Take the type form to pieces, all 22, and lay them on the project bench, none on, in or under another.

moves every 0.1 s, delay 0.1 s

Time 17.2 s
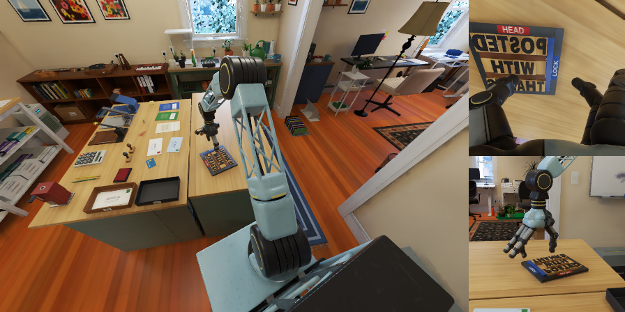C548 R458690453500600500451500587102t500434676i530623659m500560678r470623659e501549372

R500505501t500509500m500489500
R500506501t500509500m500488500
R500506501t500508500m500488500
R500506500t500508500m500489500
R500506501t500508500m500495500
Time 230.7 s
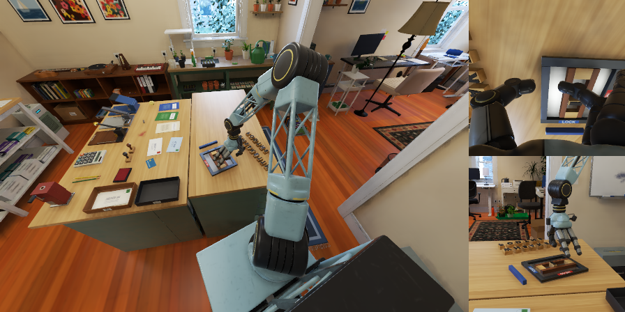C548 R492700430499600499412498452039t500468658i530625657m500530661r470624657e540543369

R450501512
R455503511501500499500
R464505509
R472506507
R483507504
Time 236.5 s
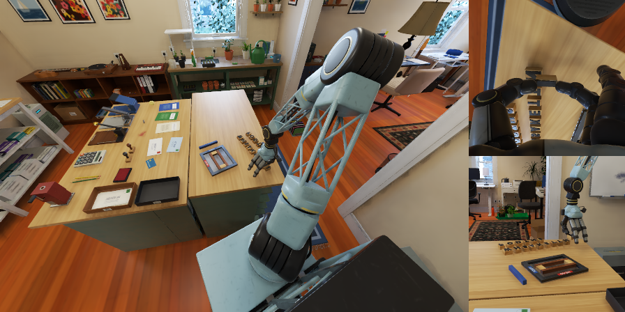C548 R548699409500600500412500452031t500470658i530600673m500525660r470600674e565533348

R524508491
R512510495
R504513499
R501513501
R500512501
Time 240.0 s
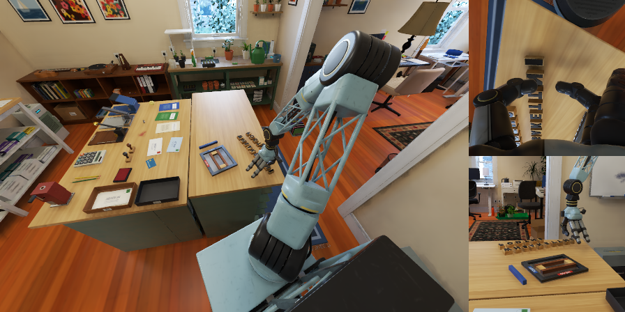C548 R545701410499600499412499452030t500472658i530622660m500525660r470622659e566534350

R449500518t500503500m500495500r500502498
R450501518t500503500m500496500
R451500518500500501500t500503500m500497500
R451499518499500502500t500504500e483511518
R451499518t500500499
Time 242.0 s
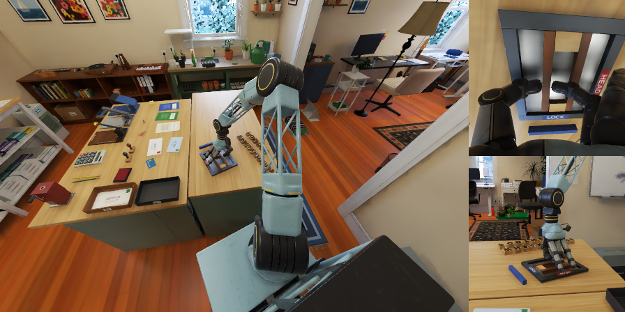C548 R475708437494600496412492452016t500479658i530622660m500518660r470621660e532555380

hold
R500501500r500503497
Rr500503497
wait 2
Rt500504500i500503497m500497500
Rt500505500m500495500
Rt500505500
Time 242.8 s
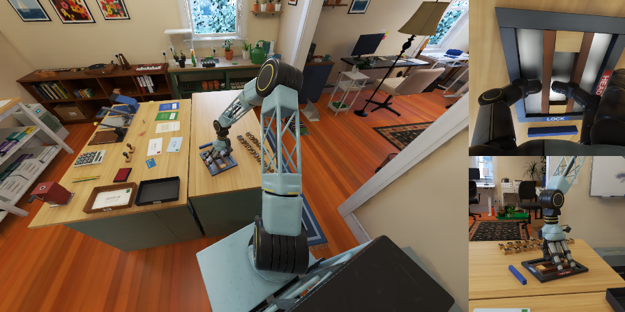C548 R474709438493600496412492452015t500480658i530622660m500518660r470621661e531556380

Rt500504500m500495500
Rt500500499m500499499
Rt500501498i500502498m500496497r500502498
Rt500502498i500497502m500495497r500498502
Ri500495504r500495504
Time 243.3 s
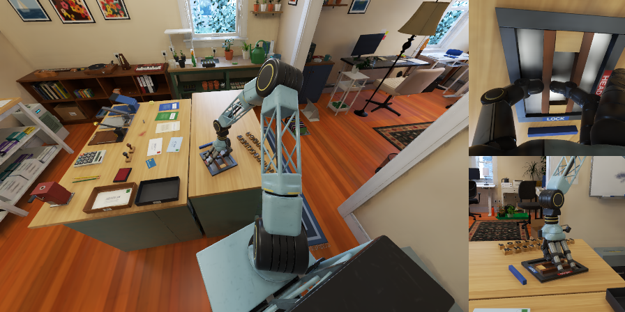C548 R474709437493600496412492452009t500483658i530620661m500515660r470620661e531556380

Ri500495504m500495498r500494504
Ri500497502r500495504
Rr500494504
Rr500493505
Ri500501499r500496503
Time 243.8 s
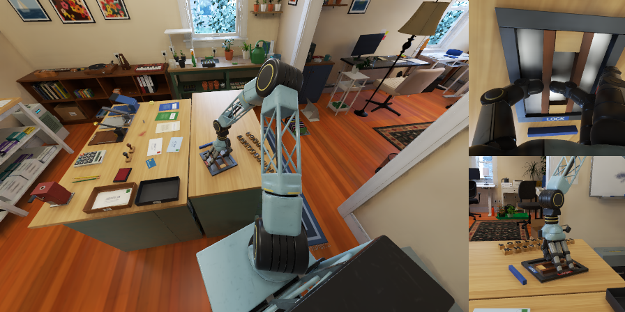C548 R474709437493600496412492452008t500482658i530610669m500514660r470612668e531556380

Rr500496502
R501499500r500499501
R500497500
R500495500r500498501
R499492500r500501499
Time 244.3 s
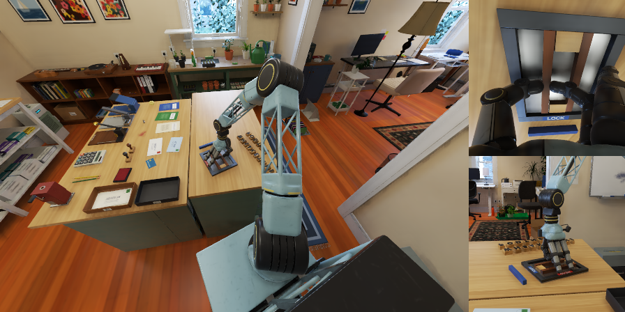C548 R474708437493600496412492452008t500482658i530607671m500514660r470609669e532555380

R500490500
R500489500
R500489499
R500491499
R500494500
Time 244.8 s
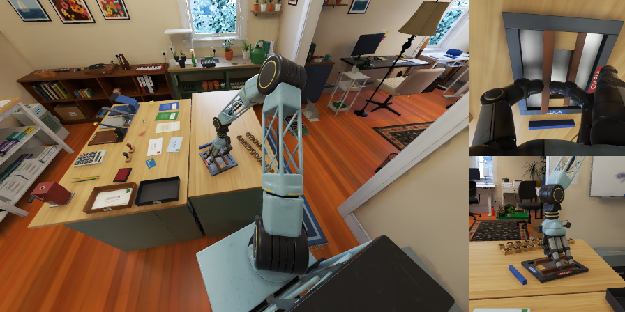C548 R474703437493600496412492452008t500482658i530606671m500514660r470605672e532553378

hold
hold
hold
R508495497
R517489494
R528487490e522487487
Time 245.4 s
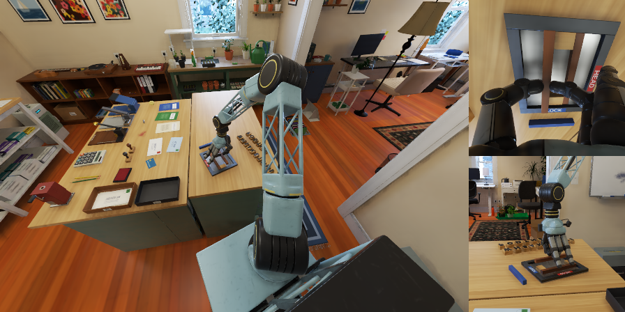C548 R475702437493600496412492452008t500482658i530606671m500514660r470605672e533551377

R535491487
R543497485
R548499484
R550500482
R551500482
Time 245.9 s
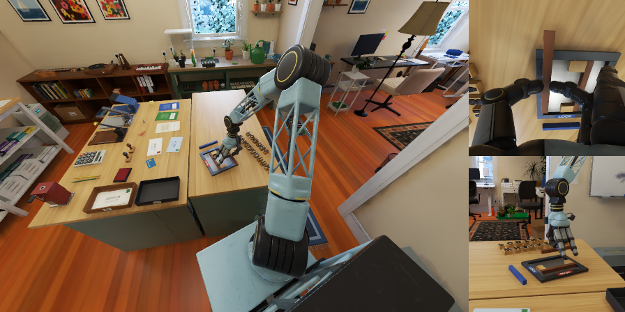C548 R493698430493600497412493452008t500482658i530606671m500514660r470605672e545544369

R550500482
R549500483
R546502484
R541505485
R532510489
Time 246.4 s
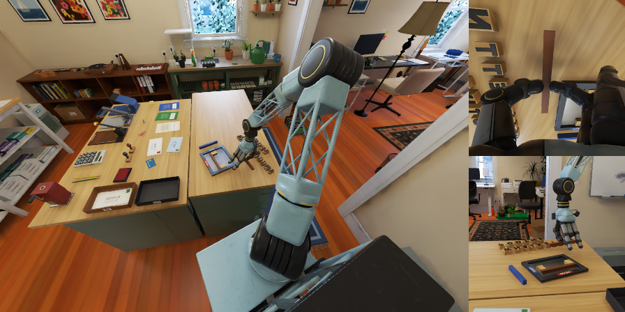C548 R518698421493600497412492452008t500482658i530606671m500514660r470605672e558540360

R523513492
R512515496
R504515498
R499514499
R499512500
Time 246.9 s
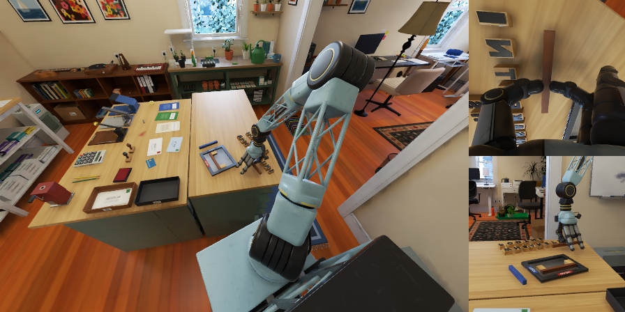C548 R528705417493600496412492452008t500482658i530606671m500514660r470605672e563542360

R500509500
R499507500
R499505500
R500503500
hold
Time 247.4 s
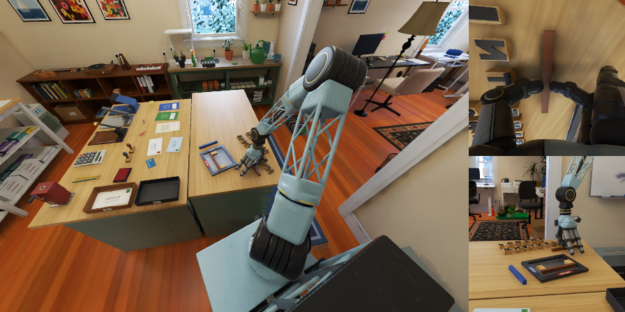C548 R527709417493600496412492452008t500482658i530606671m500514660r470605672e563544363

R500500500
hold
hold
Rt500502499i500503498m500497499r500503498
Rt500501500i500501500m500499500r500501500
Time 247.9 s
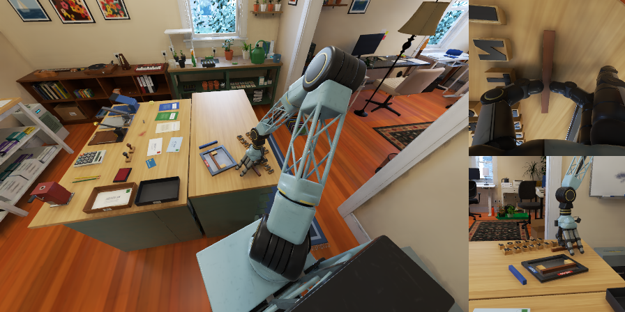C548 R528710417493600496412492452008t500482658i530606671m500514660r470605672e563545363

Rt500499500m500501500
hold
Rt500498500i500499500m500502500r500499500
Rt500498500i500499501m500503500r500501499
Rt500497500i500501499m500503500r500504498
Rt500498500i500511492r500510493
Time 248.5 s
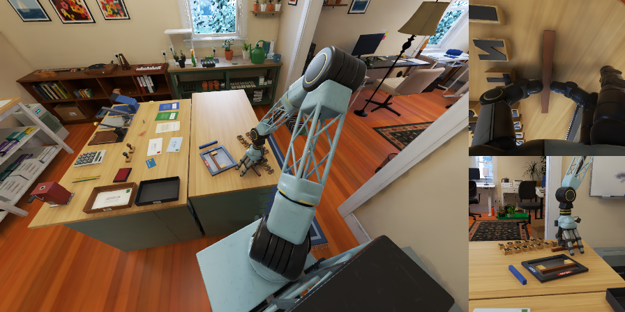C548 R528710417493600496412492452012t500481658i530606672m500516660r470605672e563545363

Ri500513490r500514490
Ri500513490m500501500r500512491
Rr500510492
Rr500506495
hold
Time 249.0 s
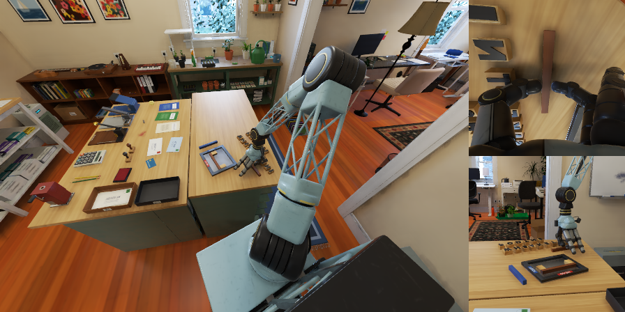C548 R528710417493600496412492452016t500479658i530614666m500518660r470621661e563545363

Ri500513489r500502498
hold
Rr500501499
Ri500505496
hold
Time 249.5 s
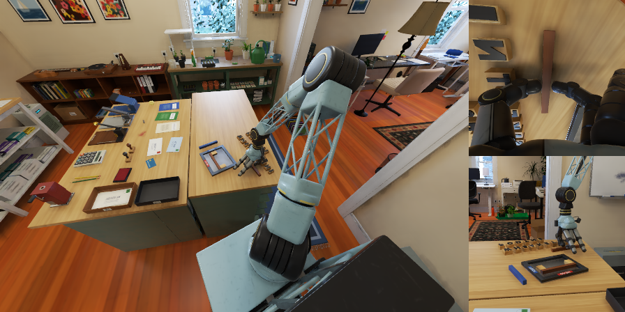C548 R528710417493600496412492452016t500479658i530623658m500519660r470624658e563545363

R500496499
R500492499
R500487500
R499485500
R492486501
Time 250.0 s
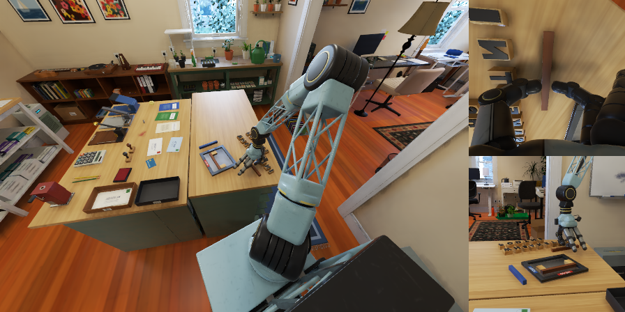C548 R528707417493600496412493452016t500479658i530625657m500519660r470625657e563543361

R483488503
R472491505
R464493507
R456495508
R451497510
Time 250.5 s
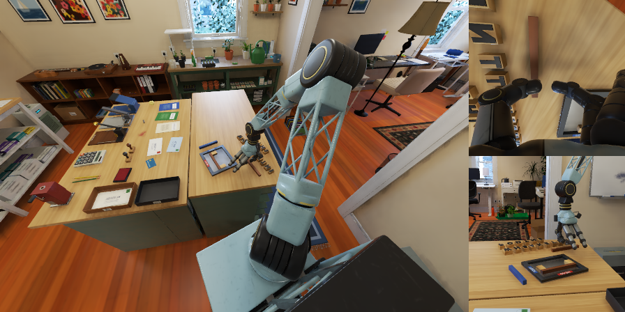C548 R518701419493600496412492452016t500479658i530625657m500519660r470625657e557540361

R448498509
R448499509
R448499509
R448499510
R448499509
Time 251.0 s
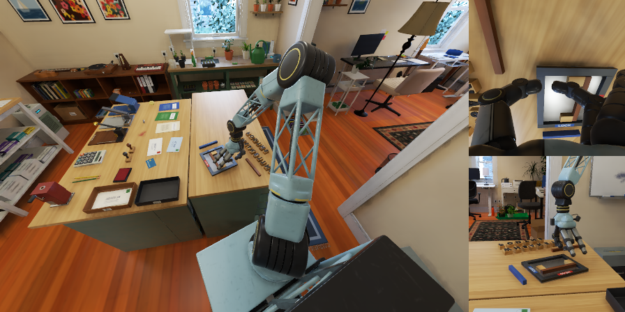C548 R493700424494600496412493452016t500479658i530625657m500519660r470625657e543543368

R448500509
R452502509501500500500
R459505508
R469507506
R477508505
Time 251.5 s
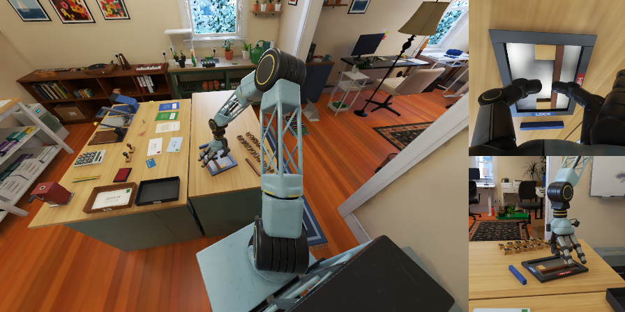C548 R468701429494600496412493453016t500479658i530625657m500519660r470625657e528548374

R488510503
R495512500
R500512500
R500510499e501506506
R500508499
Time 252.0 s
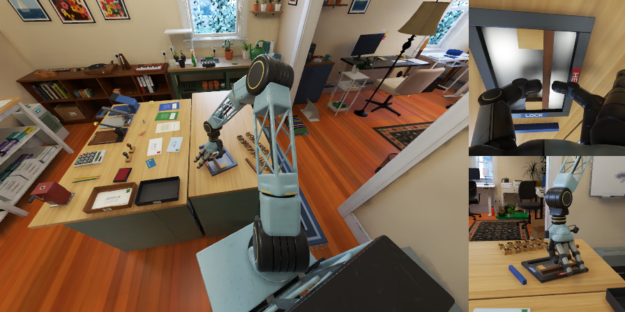C548 R462706431494600497412493452016t500479658i530625657m500519660r470625657e523553378

R501506500
hold
hold
hold
Rt500502500m500498500
Rt500505500m500495500
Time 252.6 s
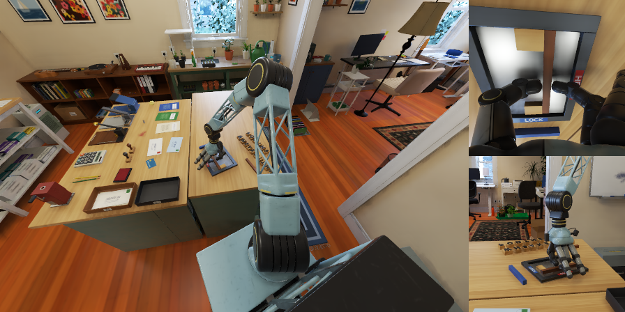C548 R462709431494600497412493452016t500479658i530625657m500519660r470625657e523555380

Rm500495500
Rt500505500m500495500
Rt500499499m500499499
Rt500501498i500497503m500496497r500498502
Ri500493506m500494497r500493506
Rt500502499i500493506m500495498
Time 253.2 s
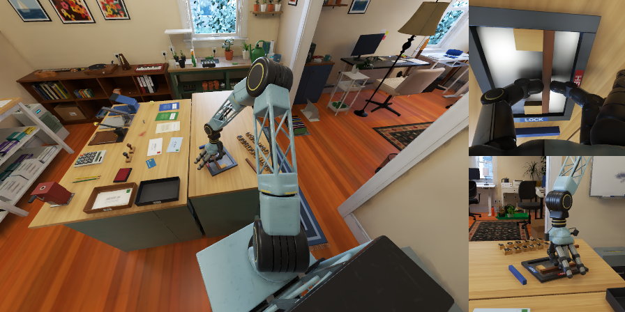C548 R462709431494600497412493452009t500482658i530625657m500515660r470624657e523554380

Ri500493506r500492506
Rt500503499i500492506r500492506
Ri500492506r500492506
Rr500492505
R500499500i500494504r500493504
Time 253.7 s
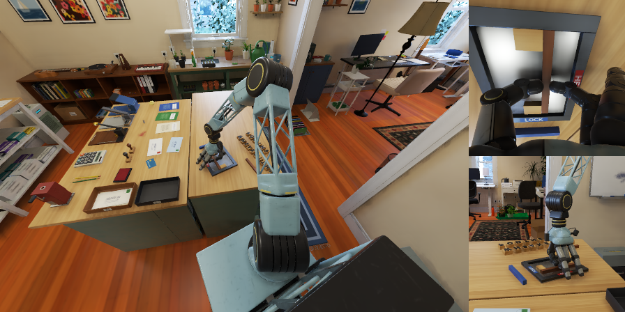C548 R462709431494600497412493452009t500482658i530613666m500514660r470613667e523554380

R500498500
R500496500m500495498r500494503
R500493500i500497502r500494503
R499491500
R499490500
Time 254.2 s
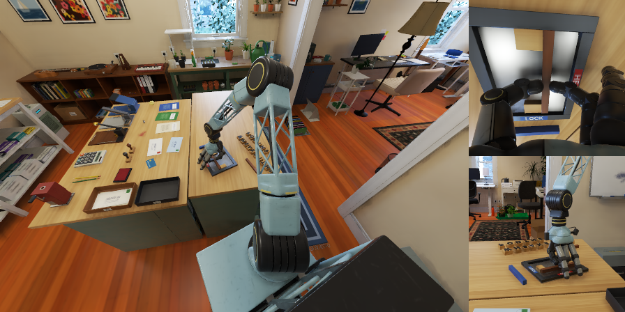C548 R462708431494600497412493452008t500482658i530607670m500514660r470603672e523554379

R500490500
R501490500
R501492500
hold
hold
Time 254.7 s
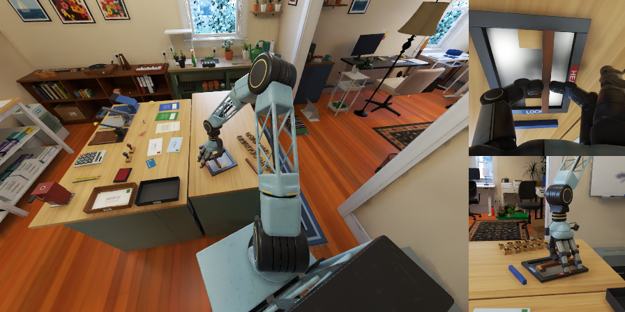C548 R462703431494600497412493452008t500482658i530606672m500514660r470601673e524551377

hold
R507494497
R517489494
R529487490
R537492488
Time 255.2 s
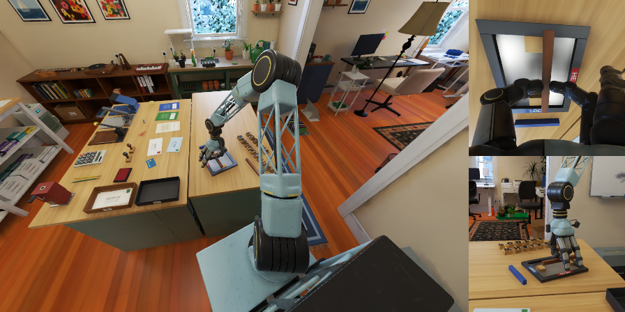C548 R466700429494600497412493452008t500482658i530606672m500514660r470601673e526549375

R544496486
R549499484
R552500483
R552500483
R552499484
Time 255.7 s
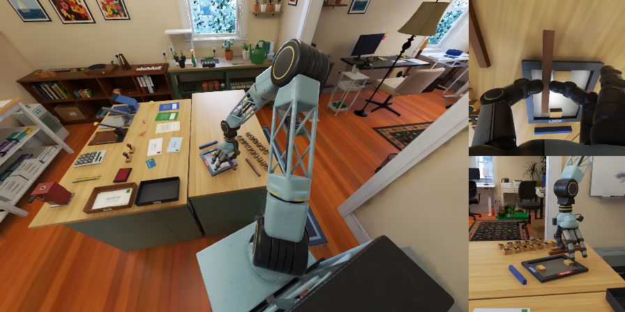C548 R489699421494600497412493452008t500482658i530606672m500514660r470601673e539541367

R552500483
R548502485
R542506487
R533510490
R525513492
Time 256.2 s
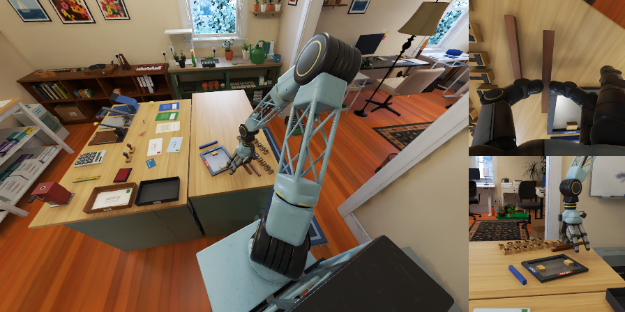C548 R513700413493600497412493452008t500482658i530606672m500514660r470601673e553537359

R514514496
R505515499
R500514500
R499512500
R500509500
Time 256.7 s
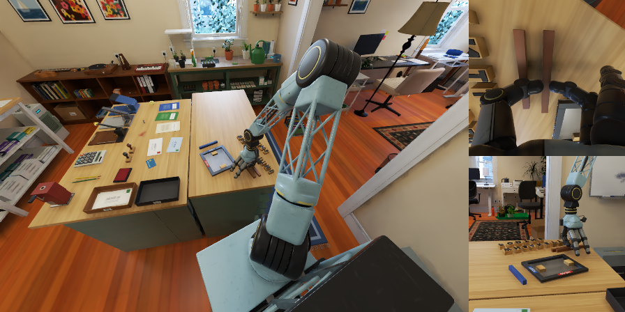C548 R518707412494600497412493452008t500482658i530606672m500514660r470601673e556540361

R500507500
R499505500
R499503500
hold
hold
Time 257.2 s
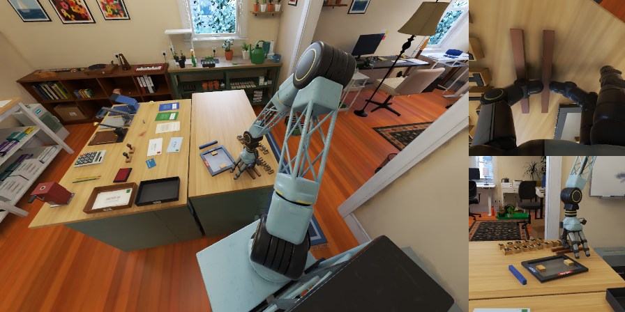C548 R518710412494600497412493453008t500482658i530606672m500514660r470601673e555542364

Rt500502499m500498499
Rt500499500m500499500
Rm500501500
hold
Rt500498500m500502500
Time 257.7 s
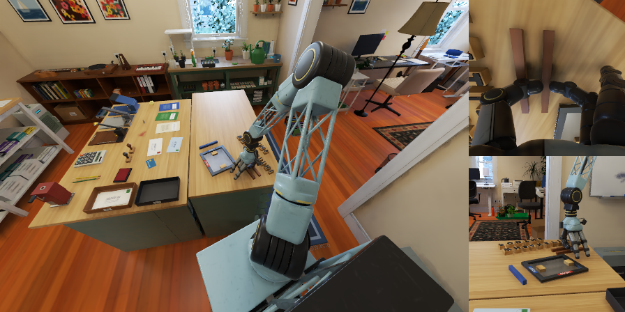C548 R518710412494600497412493453009t500482658i530606672m500514660r470601673e554542364

Rm500502500
Rt500496500m500503500
Rt500495501
hold
Rt500496501
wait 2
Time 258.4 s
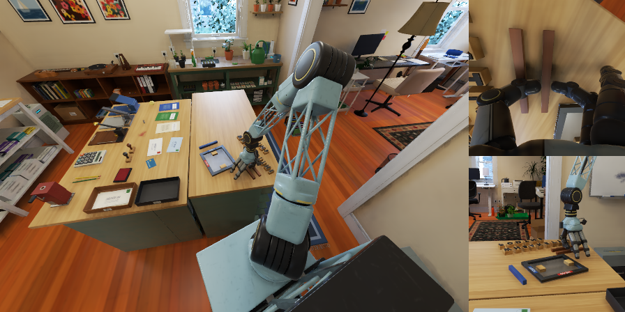C548 R518710412494600497412493452017t500478657i530606672m500518660r470601673e555542364

hold
hold
R501497500
R501493500t500499501
R500488500t500501501i500503498m500501500r500504498
R498485500t500501500i500511492m500503500r500513492
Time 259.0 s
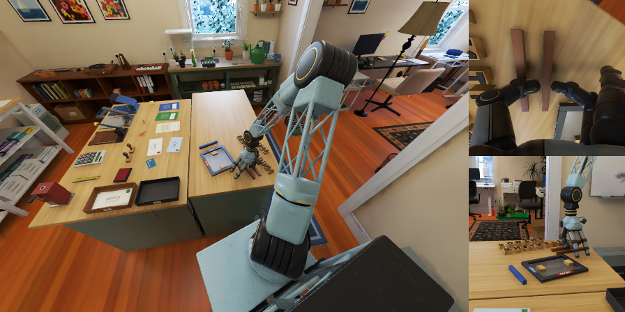C548 R518708412494600497412493452018t500476658i530606672m500518660r470601673e555541363

R492484501t500500499i500512491m500504500r500518488
R485486501t500501500i500512491m500502500r500517488
R474491503t500497500i500510492m500504500r500512491
R466495505500500499500t500499500i500507494m500501500
R459498506t500496500m500504500r500504497
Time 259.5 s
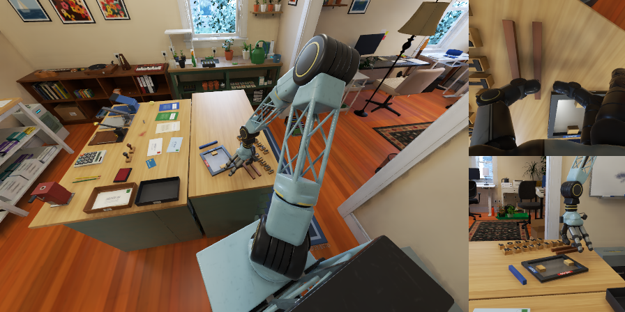C548 R510702413494600497412493452022t500476658i530621660m500522660r470621659e553538360

R455499507t500499500i500502498m500501500
R453500507t500496500m500504500
R453500508501499500500t500493500i500501499m500506500
R456500506
R462501505
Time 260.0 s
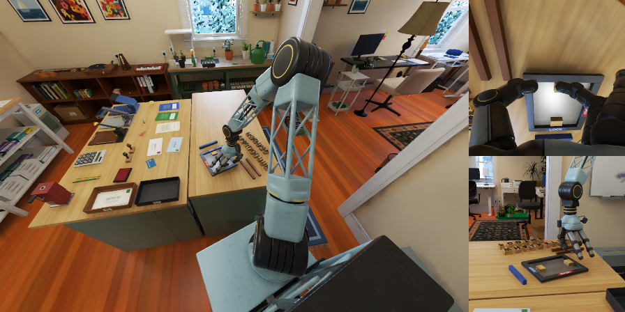C548 R488701417495600497413494452033t500471658i530624657m500527661r470624657e539540366

R471506504500500500500t500498500
R479510503
R488511501
R496510500
R501510500e499506505
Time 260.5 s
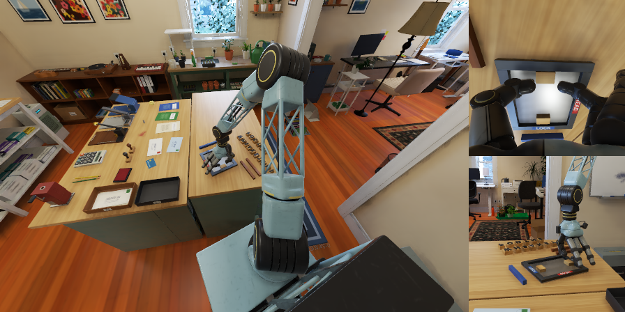C548 R476705419495600497412495452038t500468658i530624657m500529661r470624657e529544370

R501510499
R500508500
R499505500
hold
hold
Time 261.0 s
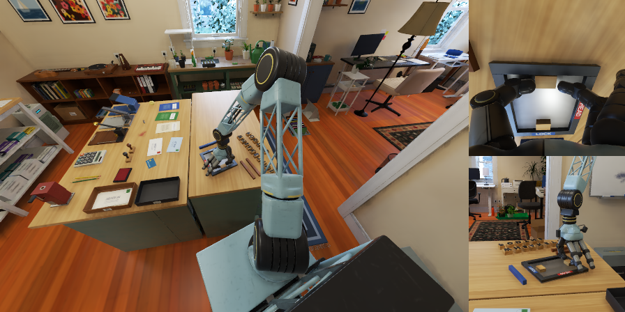C548 R476709419495600497413494452038t500468658i530624657m500529661r470624657e528546373

hold
Rt500503500m500498499
Rt500506500m500494499
Rt500506500
Rm500495500
Rt500499499m500498499
Rt500501499i500496504m500495498r500495504
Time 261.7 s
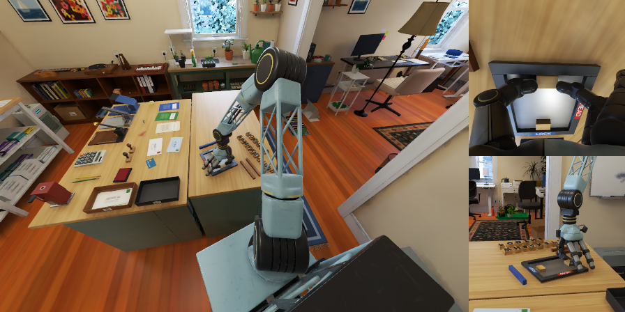C548 R476709419495600497413494452032t500471658i530624657m500527661r470624657e528546373

Ri500493506r500493506
Rt500503499i500493506m500495498r500492506
Ri500492506r500492506
Ri500492506m500495498r500492506
Ri500492506r500492505
